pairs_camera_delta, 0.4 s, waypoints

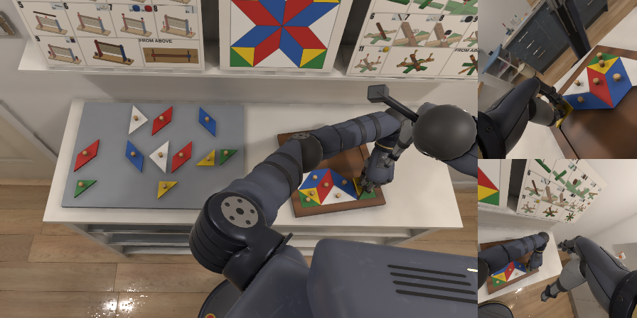R 322 -35 676, -3 41 91, 65 -69 33, 96, tips 15 -12 123, 21 106 124, 4 106 125, -13 107 122, -28 104 102. L 381 67 1069, -3 42 91, 18 -89 42, 6, tips 15 -35 124, 24 -55 125, 7 -57 126, -10 -40 63, -21 -39 57. Base. Camera 1057, 3 -41 -91

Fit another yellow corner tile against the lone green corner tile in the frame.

R: position x=+0 y=+0 z=+0 | L: position x=+0 y=+7 z=+13 rotation rx=+0.1 ry=+0.2 rz=+0.1 grip=-6 thumb thumb_x=+0 thumb_y=-3 thumb_z=-1 index index_x=+0 index_y=+1 index_z=+0 middle middle_x=+0 middle_y=+2 middle_z=-1 ring ring_x=+0 ring_y=+0 ring_z=+0 little little_x=+0 little_y=+0 little_z=+0 | base forward=+0 left=+0 turn_left=+0.0
